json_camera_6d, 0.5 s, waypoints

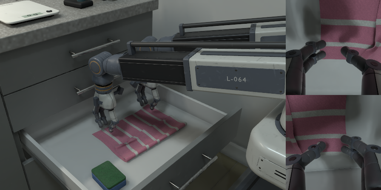R 20 36 1164, 0 86 51, -68 -38 63, 28, tips 0 -23 146, 12 22 146, -12 22 146. L -129 110 1043, 0 86 51, 69 37 -63, 28, tips 0 23 145, 12 -22 147, -12 -22 146. Camera 667, 0 -86 -51
{"right": {"position": [0.020, 0.036, 1.164], "rotation": [-0.737, 0.347, -0.580, -0.676, -0.379, 0.632], "gripper": 0.028, "thumb": [0.000, -0.023, 0.146], "index": [0.012, 0.022, 0.146], "middle": [-0.012, 0.022, 0.146]}, "left": {"position": [-0.129, 0.110, 1.043], "rotation": [0.728, -0.355, 0.586, 0.685, 0.373, -0.625], "gripper": 0.028, "thumb": [0.000, 0.023, 0.145], "index": [0.012, -0.022, 0.147], "middle": [-0.012, -0.022, 0.146]}}

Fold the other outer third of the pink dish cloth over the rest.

{"right": {"position": [0.013, 0.050, 1.177], "rotation": [-0.734, 0.348, -0.583, -0.679, -0.380, 0.628], "gripper": 0.028, "thumb": [0.000, -0.023, 0.146], "index": [0.012, 0.022, 0.146], "middle": [-0.012, 0.023, 0.147]}, "left": {"position": [-0.133, 0.122, 1.055], "rotation": [0.722, -0.358, 0.592, 0.692, 0.369, -0.621], "gripper": 0.028, "thumb": [0.000, 0.023, 0.145], "index": [0.012, -0.022, 0.147], "middle": [-0.012, -0.022, 0.146]}}
